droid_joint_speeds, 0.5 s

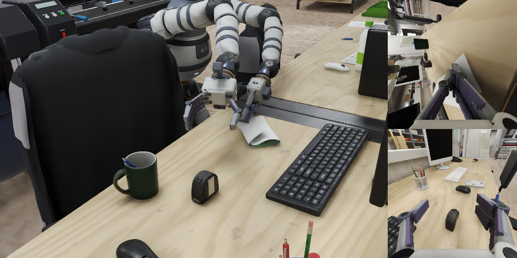R joints 122 -7 -55 79 -60 -12 -54, 518 -613 173, 32 -89 -31, -94 -34 0, 98. L joints 101 -8 58 65 18 -15 -12, 420 -265 18, 5 -89 -45, -3 45 -89, 0. Torso joints 428. Camera 982 -1301 594, -53 71 -46, 81 58 -4

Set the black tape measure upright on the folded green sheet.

[0.13, -0.14, -0.22, 0.20, 0.00, 0.22, 0.16, 0.18, 0.46, 0.09, 0.06, 0.35, 0.07, 0.19, 0.03, 1.00, -0.060]
